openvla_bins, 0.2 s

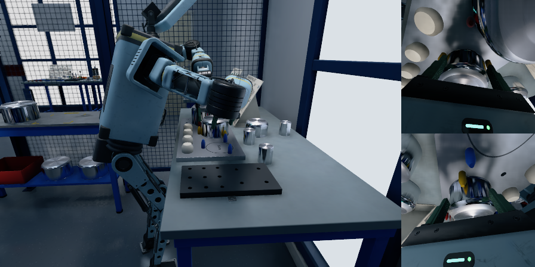R 104 -44 1046, -19 69 70, -87 21 -44, 92. L 40 -84 1151, 10 96 25, 87 -20 45, 92. Base. Camera 406, -1 -94 -34

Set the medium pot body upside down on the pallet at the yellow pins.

128 130 129 128 128 128 208 128 129 128 128 128 128 209 128 128 128
